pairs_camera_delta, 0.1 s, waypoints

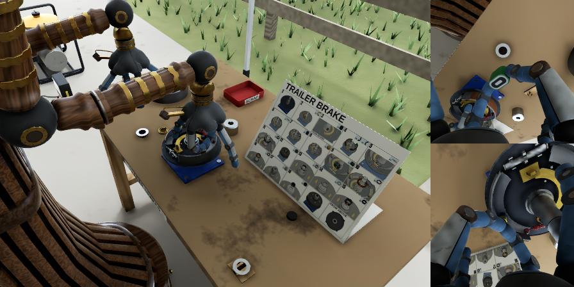R -36 15 1015, -1 75 67, 56 -55 62, 0, tips 0 -5 162, 116 0 177, 0 8 162, -115 0 177. L -278 -162 1134, 3 79 61, -59 -48 65, 36, tips 0 20 179, 146 0 157, 0 -36 186, -146 0 157. Base. Camera 797, 0 -75 -66

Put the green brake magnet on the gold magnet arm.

R: position x=+0 y=+1 z=+2 rotation rx=-0.3 ry=-0.4 rz=-0.3 thumb thumb_x=+0 thumb_y=+13 thumb_z=-12 index index_x=+0 index_y=+0 index_z=+0 middle middle_x=+0 middle_y=-21 middle_z=-19 ring ring_x=+0 ring_y=+0 ring_z=+0 | L: position x=+1 y=-1 z=-1 rotation rx=+0.2 ry=-0.4 rz=-0.4 grip=-14 thumb thumb_x=+0 thumb_y=-6 thumb_z=-3 index index_x=+0 index_y=+0 index_z=+0 middle middle_x=+0 middle_y=+13 middle_z=-4 ring ring_x=+1 ring_y=+0 ring_z=+0 | base forward=+0 left=+0 turn_left=+0.0
